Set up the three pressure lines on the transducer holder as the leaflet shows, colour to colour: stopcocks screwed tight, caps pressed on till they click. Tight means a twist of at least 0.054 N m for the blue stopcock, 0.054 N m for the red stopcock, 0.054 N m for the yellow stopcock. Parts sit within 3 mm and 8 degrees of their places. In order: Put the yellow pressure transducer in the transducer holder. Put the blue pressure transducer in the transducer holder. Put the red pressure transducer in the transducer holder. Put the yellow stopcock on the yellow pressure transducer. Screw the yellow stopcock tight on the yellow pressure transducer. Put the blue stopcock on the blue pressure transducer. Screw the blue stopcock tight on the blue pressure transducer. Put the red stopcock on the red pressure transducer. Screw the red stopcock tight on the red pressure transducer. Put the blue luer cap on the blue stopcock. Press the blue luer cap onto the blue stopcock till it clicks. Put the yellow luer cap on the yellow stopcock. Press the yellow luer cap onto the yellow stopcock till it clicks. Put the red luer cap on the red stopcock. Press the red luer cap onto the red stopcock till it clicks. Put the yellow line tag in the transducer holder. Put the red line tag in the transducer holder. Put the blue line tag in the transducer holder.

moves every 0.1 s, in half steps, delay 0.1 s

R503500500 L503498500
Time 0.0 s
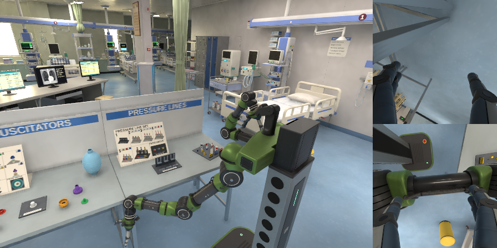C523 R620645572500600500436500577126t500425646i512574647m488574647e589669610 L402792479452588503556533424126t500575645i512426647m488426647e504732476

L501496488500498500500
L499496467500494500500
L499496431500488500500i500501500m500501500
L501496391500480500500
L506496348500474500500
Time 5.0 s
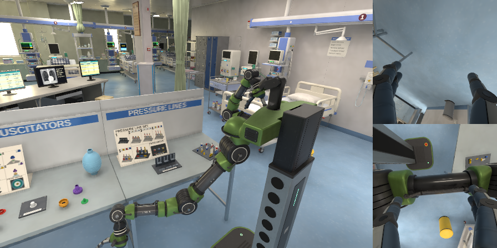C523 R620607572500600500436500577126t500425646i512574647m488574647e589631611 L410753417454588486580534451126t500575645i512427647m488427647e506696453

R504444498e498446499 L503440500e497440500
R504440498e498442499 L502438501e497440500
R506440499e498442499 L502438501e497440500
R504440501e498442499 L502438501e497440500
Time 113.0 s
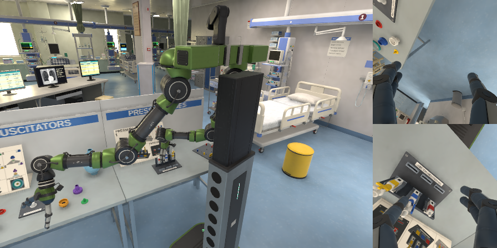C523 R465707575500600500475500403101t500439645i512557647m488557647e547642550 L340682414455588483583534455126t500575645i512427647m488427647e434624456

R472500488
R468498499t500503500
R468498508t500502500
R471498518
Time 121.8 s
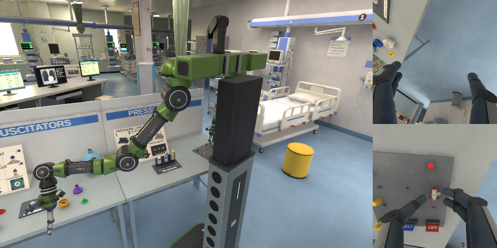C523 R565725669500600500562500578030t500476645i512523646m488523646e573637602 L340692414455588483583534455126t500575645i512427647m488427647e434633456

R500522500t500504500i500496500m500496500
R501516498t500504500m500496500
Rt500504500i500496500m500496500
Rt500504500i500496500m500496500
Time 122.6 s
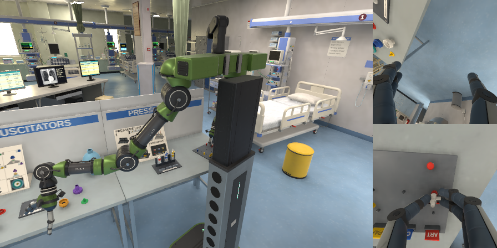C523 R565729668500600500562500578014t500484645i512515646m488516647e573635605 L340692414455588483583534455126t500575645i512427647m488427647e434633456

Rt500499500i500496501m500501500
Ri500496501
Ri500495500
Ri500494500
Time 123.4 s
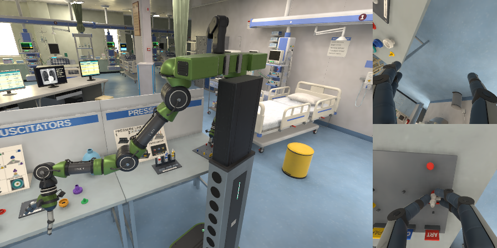C523 R565729669500600500562500578010t500484645i512508647m488515647e573635605 L340692414455588483583534455126t500575645i512427647m488427647e434633456

Rt500505498i500496498
R503488499t500505498m500495498e500486504 L503488499e499490502
R503472499e500470504 L503472499e499474502
R503454499e500452504 L503454499e499456502
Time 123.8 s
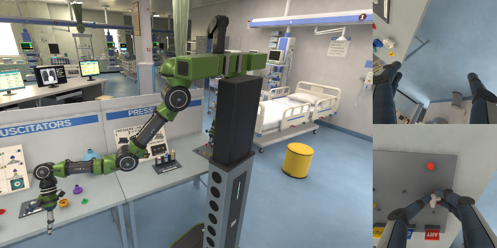C523 R565729668500600500562500578008t500485645i512507646m488515646e573635605 L340691414455588483583534455126t500575645i512427647m488427647e434633456

R501446498e500442504 L503446499e497444501
R501450498e500446504 L503450499e497448501
R501464498e500460504 L503464499e497464501
Re500480504
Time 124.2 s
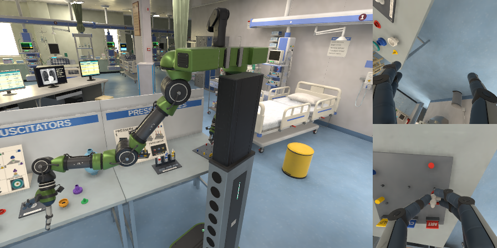C523 R565721668500600500562500578008t500485645i512507646m488515646e574628605 L341684414455588483583534455126t500575645i512427647m488427647e434626456

hold
hold
hold
R501484498504500502500
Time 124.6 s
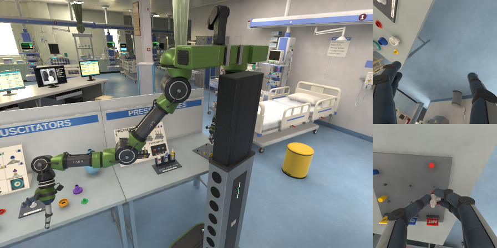C523 R565720669500600500562500578008t500485645i512507646m488515646e573625605 L340682414455588483583534455126t500575645i512427647m488427647e434624456

R498468495508498501500
R488448486519494502500
R476434475530490502500
R453424456542480503500t500507497i500496498m500494498
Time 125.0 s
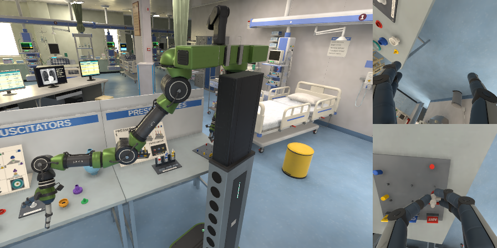C523 R564715668500600505561496579008t500485645i512507646m488515646e573629600 L341682414455588483583534455126t500575645i512427647m488427647e434624456

R433420439553470503500t500508497i500495498m500493498
R412422421558452503500
R396426408556436500500
R384436400551418493500m500492497
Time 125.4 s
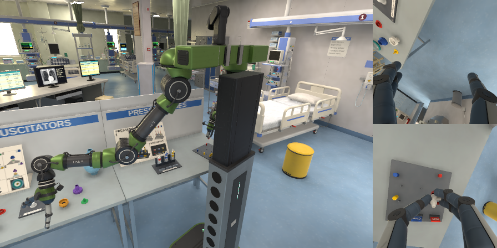C523 R554704660495595531547475584007t500486644i512507646m488515646e570641575 L341682414455588483583534455126t500575645i512427647m488427647e434624456

R375446395543406486500
R369456394537396479500 L502498501
R367462393534388475500
R366470395530384471500
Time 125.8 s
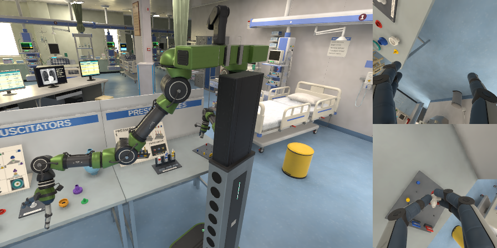C523 R534695645483586547501452588007t500486644i512506646m488515646e570645554 L340682414455588483583534455126t500575645i512427647m488427647e434624456

R370476397527382466500
R373480396528382464500
R375482395530380465500
R375486395537382470500
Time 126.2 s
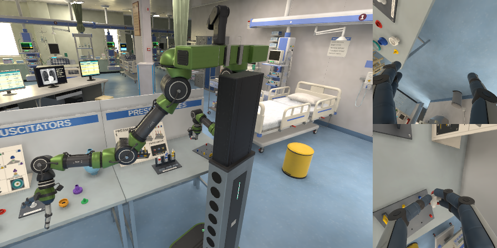C523 R513691629469584545443446562007t500486644i512506646m488515646e572645547 L340682414455588483583534455126t500575645i512427647m488427647e434624456

R374492397541384474500
R373498396545386480500
R369498394545390482500
R366502391539396484500
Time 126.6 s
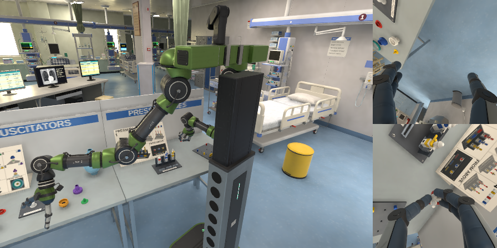C523 R493690613455580539414449505007t500486644i512506646m488515646e575645545 L340682414455588483583534455126t500575645i512427647m488427647e434624456

R363506392532404481500
R366514397514416467500
R368520407494428443500
R380524419478444423500
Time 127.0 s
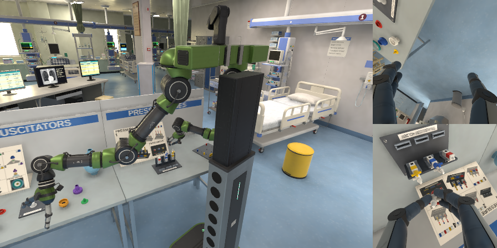C523 R472691597448581526419463455007t500486644i512506646m488515646e571645548 L340682414455588483583534455126t500575645i512427647m488427647e434624456

R391526430471460416500
R411528443470474422500
R431532453475484435500
R459532469483490454500
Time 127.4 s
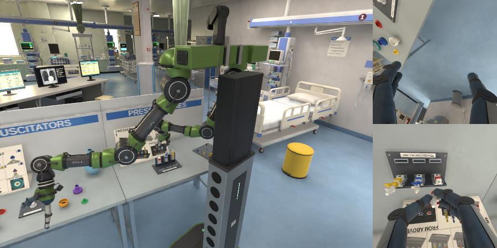C523 R456697586483598506421490440007t500486644i512506646m488515646e540639554 L340683414455588483583534455126t500575645i512427647m488427647e434624456

R482532481490494472500
R497524492495498487500
R503516499t500506498i500498499
Rt500504499i500499500m500493498
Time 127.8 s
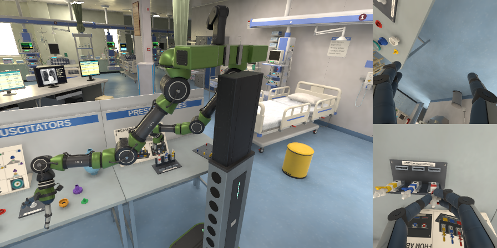C523 R452702583499600500422500438007t500486644i512506646m488515646e523631557 L340682414455588483583534455126t500575645i512427647m488427647e434624456

hold
hold
Rm500494498
hold
hold
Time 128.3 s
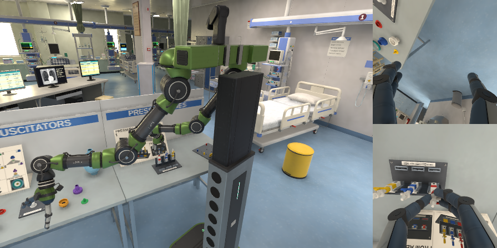C523 R452703583500600500422499438007t500486645i512506646m488515646e523631557 L340682414455588483583534455126t500575645i512427647m488427647e434624456

hold
hold
R504498502
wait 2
R504500500503500499500
R504504500508502497500
R504506500511502494500
R502508501510502496500
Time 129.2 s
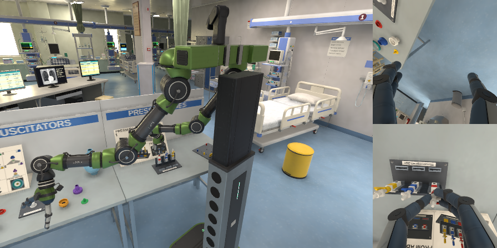C523 R452703583500600501422501438007t500486645i512506646m488515646e522631557 L340682414455588483583534455126t500575645i512427647m488427647e434624456

R502510501
R502512501
R504510500
R504508500
